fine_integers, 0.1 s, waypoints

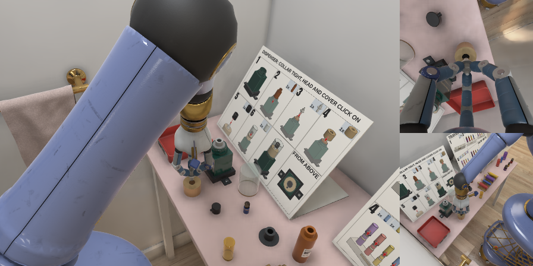R 378 299 83, -4 4 -100, -68 73 5, 11, tips 0 -13 146, 12 8 147, -11 8 145. Base. Camera 223 -201 641, 26 72 -64, 94 -34 -1
37798,29867,8345,11476,-28981,-740,1108,0,-1269,14635,1197,841,14650,-1096,754,14550,0,0,0

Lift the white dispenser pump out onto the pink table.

37882,29855,6612,11412,-29026,-743,0,0,-971,14533,604,474,14314,-724,596,14373,24,45,0
